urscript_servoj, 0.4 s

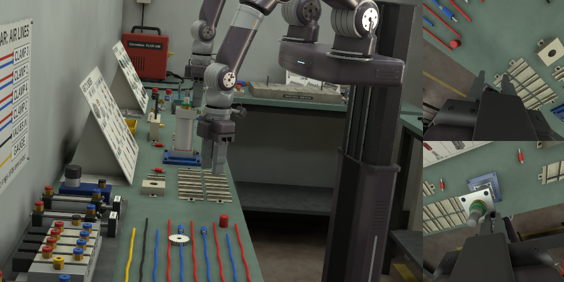R joints -9 26 46 91 0 17 27, 402 -132 186, 0 0 -100, -29 -96 0, 11. L joints 20 56 29 70 0 25 -1, 473 339 111, 0 0 -100, 34 -94 0, 39. Torso joints 925. Base. Camera 930 1868 543, -27 -93 -22, -96 26 9
servoj([-0.1636, 0.4457, 0.8064, 1.5895, -0.0060, 0.2953, 0.4656]) # right
rq_move(226) # right
servoj([0.3499, 0.9747, 0.5090, 1.2265, 0.0072, 0.4307, -0.0092]) # left
rq_move(150) # left
set_torso([0.925])
set_base([0.000, 0.000, 0.0000])

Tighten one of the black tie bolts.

servoj([-0.1483, 0.4483, 0.8057, 1.5892, 0.0222, 0.2961, 0.1153]) # right
rq_move(188) # right
